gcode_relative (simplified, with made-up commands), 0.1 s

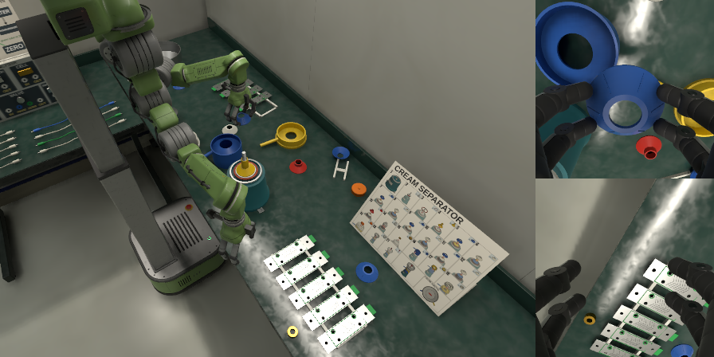R 97 -642 987, 0 0 -100, 86 51 0, 79, tips 19 -47 147, 18 48 147, -18 48 147, -18 -48 147. L 419 -134 979, 0 0 -100, 97 25 0, 54, tips 19 35 139, 18 -36 140, -18 -34 140, -18 36 140. Base. Camera -102 -1126 1919, 35 54 -77, 83 -56 -2

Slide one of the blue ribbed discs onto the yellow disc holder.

T1 G91 G1 X0.0 Y0.0 Z0.0 A0.0 B0.0 C0.0 S78.6
T2 G91 G1 X-7.0 Y-11.3 Z7.0 A-0.4 B0.1 C-0.8 S39.9
